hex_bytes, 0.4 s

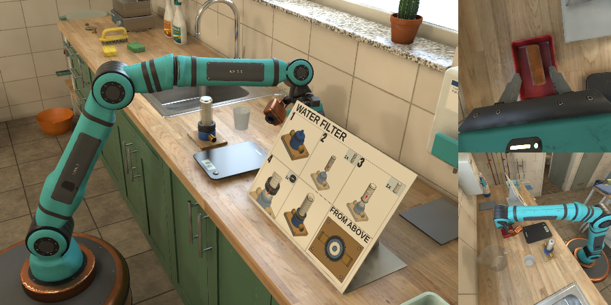R 260 707 1277, 23 90 -37, -85 0 -53, 57. Base. Camera 771, 0 50 87, 100 0 0

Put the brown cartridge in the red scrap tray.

8EF84951A7EE66B8354B3800800800
